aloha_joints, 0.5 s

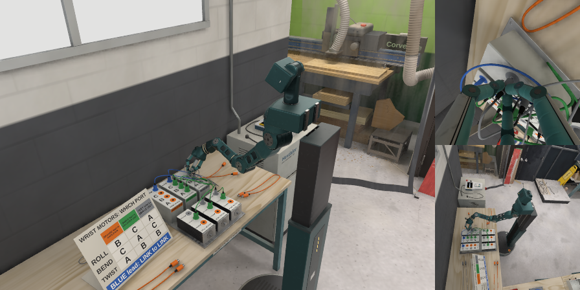R joints 18 35 63 53 -57 154, 664 -16 146, 22 56 -80, -96 -5 -29, 6, tips 0 -15 153, 4 2 148, -13 7 153. Torso joints 752. Base. Camera -559 1183 1252, 56 -67 -48, -78 -63 -2
[0.306, 0.614, 1.098, 0.923, -0.999, 2.696, 0.04, 0.000, -0.015, 0.153, 0.004, 0.002, 0.148, -0.013, 0.007, 0.153, 0.752, 0.000, 0.000, 0.000]

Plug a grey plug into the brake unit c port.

[0.304, 0.618, 1.072, 0.931, -0.985, 2.678, 0.00, 0.000, -0.003, 0.147, -0.001, -0.001, 0.145, 0.002, -0.001, 0.145, 0.752, 0.000, 0.000, 0.000]
